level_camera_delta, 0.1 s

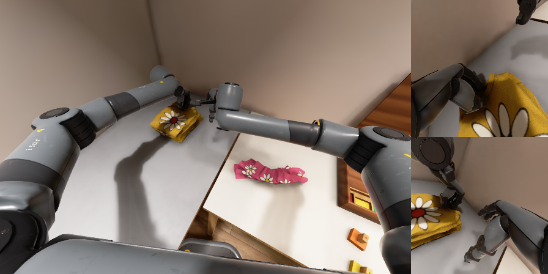R 24 443 513, -15 97 19, -2 -20 98, 94, tips 17 -8 123, 29 102 125, 6 102 125, -18 102 121. L -113 525 619, -4 99 -10, -44 -10 -89, 18, tips 17 -32 122, 25 -66 124, 6 -68 124, -14 -66 121. Base. Camera 1372, 0 78 63, 100 0 0

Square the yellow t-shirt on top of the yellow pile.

R500500500500500500501t500500500i500500500m500500500r500501500 L499500498500500500495t500497500i500503500m500502500r500502500 B500500500
